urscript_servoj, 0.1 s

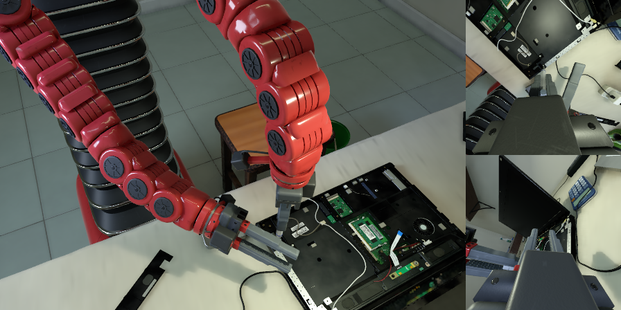R joints -14 15 -4 3 136 -9 -81, 761 173 112, 77 61 -16, 13 -40 -91, 24. L joints -13 32 11 -7 -2 -22 49, 692 198 123, 0 -1 -100, 85 -52 0, 10. Torso joints 732. Camera 1018 -49 763, -60 27 -75, 43 91 -1
servoj([-0.2480, 0.2687, -0.0631, 0.0541, 2.3801, -0.1539, -1.4189]) # right
rq_move(179) # right
servoj([-0.2198, 0.5615, 0.1988, -0.1284, -0.0334, -0.3887, 0.8566]) # left
rq_move(223) # left
set_torso([0.732])

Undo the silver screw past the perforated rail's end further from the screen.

servoj([-0.2487, 0.2698, -0.0628, 0.0528, 2.3826, -0.1540, -1.4208]) # right
servoj([-0.3612, 0.5293, 0.2864, -0.0792, -0.0043, -0.4220, 1.4539]) # left
rq_move(255) # left
